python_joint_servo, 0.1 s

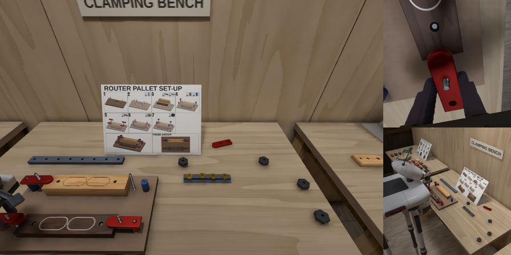R joints -107 97 90 94 94 86 102, 516 511 80, 1 20 -98, -100 0 -1, 30. Torso joints 555. Base. Head 0 37. Camera 257 0 581, 80 0 -60, 0 -100 0
arm.servo_j([-1.862, 1.695, 1.575, 1.641, 1.643, 1.509, 1.783])
arm.gripper.move(0.030)
torso.move(0.555)
base.move(0.000, 0.000, 0.000)
head.move(0.000, 0.640)

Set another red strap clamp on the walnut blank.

arm.servo_j([-1.864, 1.679, 1.593, 1.646, 1.661, 1.491, 1.778])
arm.gripper.move(0.000)
head.move(-0.002, 0.640)
